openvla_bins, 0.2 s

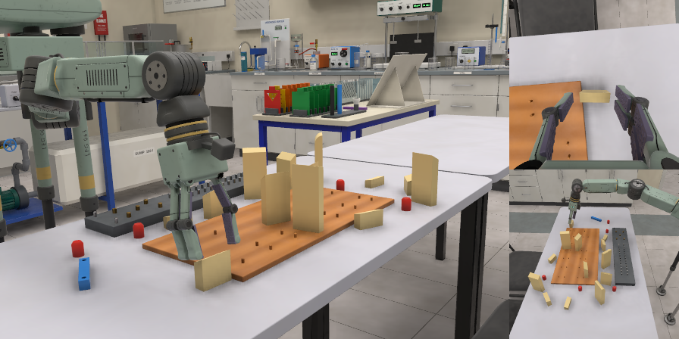R -63 104 759, 22 98 3, -71 18 -68, 69. Base. Camera 1081, -4 -98 -22

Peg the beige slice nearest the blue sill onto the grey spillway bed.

130 142 131 128 130 128 147 128 128 128
